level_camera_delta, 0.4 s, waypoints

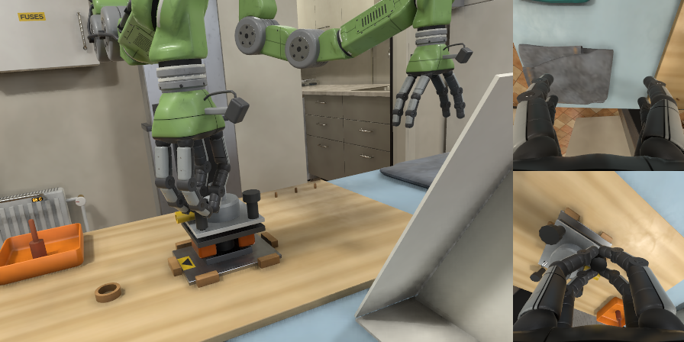R -92 163 486, 0 100 0, -51 0 -86, 0, tips 19 -7 147, 18 8 147, -18 7 147, -18 -8 147. L 366 127 836, 0 100 0, -91 0 -41, 126, tips 18 74 147, 18 -74 147, -18 -74 147, -18 74 147. Base. Camera 280, -2 25 97, 100 9 0

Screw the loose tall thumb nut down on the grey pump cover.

R500500500500569500501t500527484i500464476m500464476r500536477 L500500500
